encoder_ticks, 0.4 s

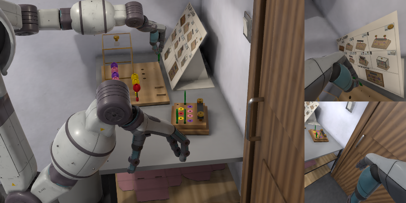R joints 17 1 38 141 21 -114 -24, 418 -406 257, 0 0 -100, 100 0 0, 119, tips 21 -13 152, 30 130 154, 6 130 155. L joints 56 46 -47 75 24 -63 58, 849 481 150, 10 6 -99, -85 -51 -12, 0, tips 21 -48 152, 25 -69 154, 8 -55 80. Torso joints 552. Base. Camera -42 -1424 1068, 36 80 -49, 90 -42 -3
2238,2062,2483,3649,2292,745,1771,119,21,-13,152,30,130,154,6,130,155,2691,2570,1511,2906,2322,1337,2710,0,21,-48,152,25,-69,154,8,-55,80,552,0,0,2048

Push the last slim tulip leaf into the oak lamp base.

2237,2062,2483,3648,2292,746,1771,119,21,-13,152,30,130,154,6,130,155,2677,2539,1492,3028,2276,1238,2772,0,22,-57,149,26,-60,151,8,-56,79,553,0,0,2048
